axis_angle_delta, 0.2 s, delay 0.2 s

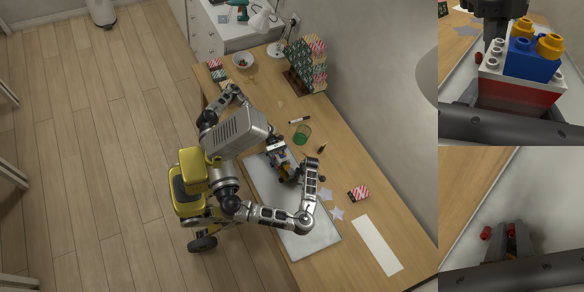R 462 -111 26, 0 0 -100, -52 -85 0, 14. L 402 -10 41, 14 -94 -31, -99 -15 0, 64. Base. Camera -115 -569 1454, 14 46 -88, 97 -24 2

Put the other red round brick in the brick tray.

right position: 0.0 0.0 -0.2; rotation: 0.23 0.11 -0.97 0.2; gripper: 0.0
left position: 0.0 0.0 0.0; rotation: -0.76 -0.65 0.01 0.2; gripper: 5.3
